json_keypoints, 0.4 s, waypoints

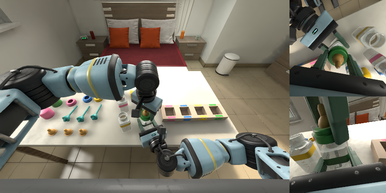R 450 0 54, 91 37 -17, 37 -93 0, 51. L 438 -5 120, 0 0 -100, 57 82 0, 53. Base. Head 0 49. Camera 198 0 513, 66 0 -75, 0 -100 0
{"right": {"points": [339.8, -43.7, 74.3, 436.3, 33.3, 53.9, 462.8, -32.8, 53.7]}, "left": {"points": [437.7, -5.2, 240.2, 458.5, 24.4, 120.2, 416.9, -35.2, 120.3]}, "base": [0.0, 0.0, 0.000], "head": [0.001, 0.848]}

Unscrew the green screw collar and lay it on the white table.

{"right": {"points": [339.7, -44.1, 74.3, 438.3, 27.8, 54.0, 460.7, -28.1, 53.8]}, "left": {"points": [437.8, -3.8, 241.2, 449.2, 25.6, 121.1, 426.5, -34.0, 121.3]}, "base": [-0.1, -0.1, 0.000]}
